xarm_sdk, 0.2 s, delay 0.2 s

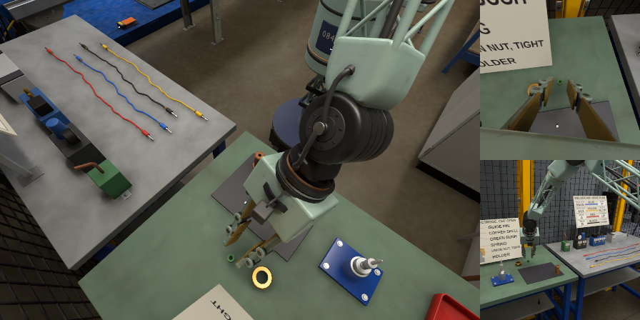R 1016 259 65, 45 -13 -88, -27 -96 0, 40. Camera 1090 322 588, -40 -34 -85, -66 75 0
arm.set_servo_cartesian([1015.9, 259.0, 64.8, -180.0, -27.8, -15.7])
arm.set_gripper_position(193)

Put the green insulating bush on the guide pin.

arm.set_servo_cartesian([1030.4, 255.1, 36.5, -179.6, -28.2, -16.4])
